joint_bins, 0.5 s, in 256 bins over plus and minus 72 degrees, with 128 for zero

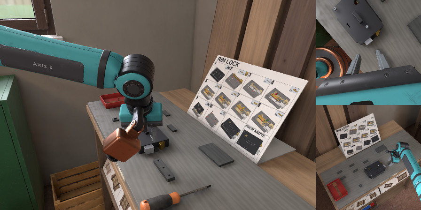R joints 22 1 103 20 73 87, 662 -160 112, 18 28 -94, 91 -42 5, 44. Camera 464 -708 478, 37 84 -41, 92 -40 0

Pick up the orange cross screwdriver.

141 126 134 151 120 131 114
